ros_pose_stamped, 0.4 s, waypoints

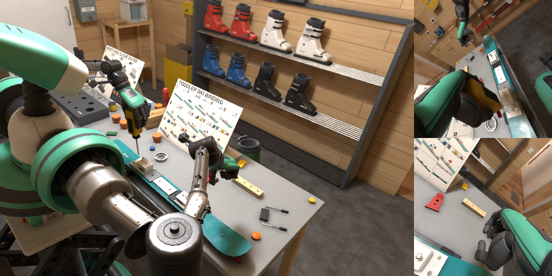R 430 -298 176, 1 1 -100, 100 1 1, 7, tips 17 31 106, 18 63 107, 7 44 74, -10 40 66, -21 39 60. L 365 96 244, 2 -2 -100, -17 99 -2, 36, tips 15 -21 124, 21 -72 125, 4 -72 126, -13 -62 120, -28 -68 109. Base. Camera -128 -750 817, 61 57 -55, 71 -71 5
right_pose: {position: {x: 0.4300, y: -0.2982, z: 0.1760}, orientation: {x: 0.705, y: 0.709, z: 0.006, w: 0.001}}
right_gripper: {position: 0.0070}
right_thumb: {thumb_x: 0.0172, thumb_y: 0.0312, thumb_z: 0.1063}
right_index: {index_x: 0.0178, index_y: 0.0626, index_z: 0.1074}
right_middle: {middle_x: 0.0065, middle_y: 0.0438, middle_z: 0.0742}
right_ring: {ring_x: -0.0100, ring_y: 0.0402, ring_z: 0.0662}
right_little: {little_x: -0.0210, little_y: 0.0389, little_z: 0.0598}
left_pose: {position: {x: 0.3653, y: 0.0957, z: 0.2444}, orientation: {x: -0.084, y: 0.996, z: -0.008, w: 0.008}}
left_gripper: {position: 0.0358}
left_thumb: {thumb_x: 0.0150, thumb_y: -0.0210, thumb_z: 0.1244}
left_index: {index_x: 0.0211, index_y: -0.0719, index_z: 0.1254}
left_middle: {middle_x: 0.0045, middle_y: -0.0716, middle_z: 0.1257}
left_ring: {ring_x: -0.0127, ring_y: -0.0621, ring_z: 0.1203}
left_little: {little_x: -0.0278, little_y: -0.0676, little_z: 0.1095}
base: {forward: 0.0000, left: 0.0000, turn_left: 0.000}

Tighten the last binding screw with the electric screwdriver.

right_pose: {position: {x: 0.4300, y: -0.2981, z: 0.1761}, orientation: {x: 0.702, y: 0.712, z: 0.006, w: 0.000}}
right_gripper: {position: 0.0068}
right_thumb: {thumb_x: 0.0174, thumb_y: 0.0316, thumb_z: 0.1072}
right_index: {index_x: 0.0175, index_y: 0.0624, index_z: 0.1072}
right_middle: {middle_x: 0.0065, middle_y: 0.0434, middle_z: 0.0738}
right_ring: {ring_x: -0.0101, ring_y: 0.0403, ring_z: 0.0658}
right_little: {little_x: -0.0207, little_y: 0.0390, little_z: 0.0600}
left_pose: {position: {x: 0.3562, y: 0.0958, z: 0.2470}, orientation: {x: 0.064, y: 0.998, z: -0.010, w: 0.008}}
left_gripper: {position: 0.0203}
left_thumb: {thumb_x: 0.0192, thumb_y: -0.0573, thumb_z: 0.1122}
left_index: {index_x: 0.0203, index_y: -0.0498, index_z: 0.1184}
left_middle: {middle_x: 0.0045, middle_y: -0.0584, middle_z: 0.1211}
left_ring: {ring_x: -0.0127, ring_y: -0.0631, ring_z: 0.1213}
left_little: {little_x: -0.0277, little_y: -0.0675, little_z: 0.1094}
base: {forward: 0.0002, left: 0.0001, turn_left: 0.001}
